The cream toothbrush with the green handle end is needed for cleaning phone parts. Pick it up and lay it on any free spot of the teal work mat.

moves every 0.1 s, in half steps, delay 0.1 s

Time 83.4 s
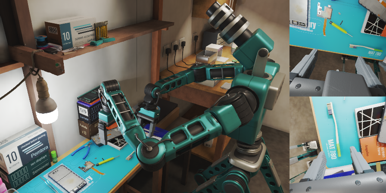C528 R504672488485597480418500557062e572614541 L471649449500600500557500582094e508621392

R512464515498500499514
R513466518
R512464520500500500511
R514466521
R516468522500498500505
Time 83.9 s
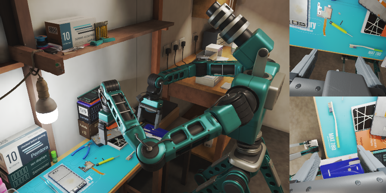C528 R507662493485597479418500558089e575609547 L471649449500600500557500582094e508621392

R517468523
R516474522
R511480517
R507488513
hold
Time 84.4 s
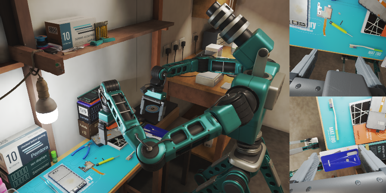C528 R511655499485597479418500557094e578606554 L471649449500600500557500582094e508621392

hold
hold
hold
hold
hold
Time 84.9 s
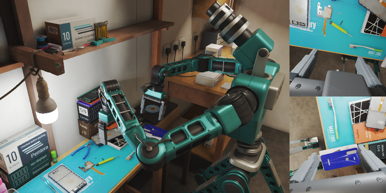C528 R511655499485597479418500557094e579606555 L471649449500600500557500582094e508621392

hold
hold
hold
hold
hold
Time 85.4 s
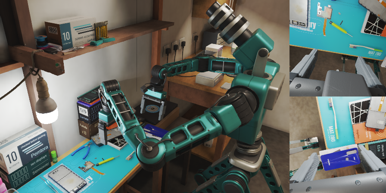C528 R511655499485597479418500557094e579606555 L471649449500600500557500582094e508621392

done
